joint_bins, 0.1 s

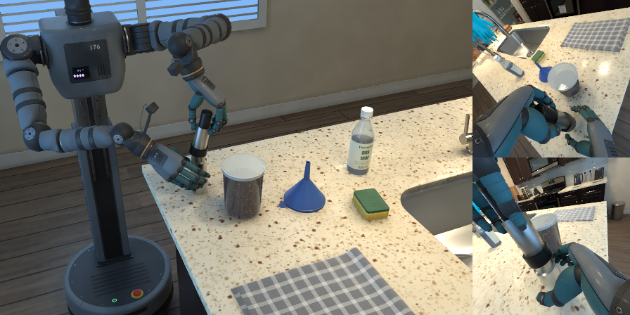R joints 50 2 -59 78 -139 42 -113, 499 207 74, -14 77 -62, 98 17 0, 72, tips 15 3 124, 21 90 125, 4 90 125, -12 91 122, -27 93 108. L joints 112 45 -98 91 80 -99 103, 505 227 203, -4 -22 -97, -53 -82 21, 31, tips 16 -23 124, 21 -69 126, 4 -69 125, -12 -62 122, -28 -65 109. Torso joints 780. Camera 1611 -147 859, -78 33 -54, 38 92 1

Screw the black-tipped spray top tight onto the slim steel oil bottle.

128 128 128 128 128 128 128 190 128 128 128 128 128 128 128 128 128 128 128 128 128 128 128 128 126 127 130 126 126 131 43 128 128 128 128 128 128 128 128 128 128 128 128 128 128 128 128
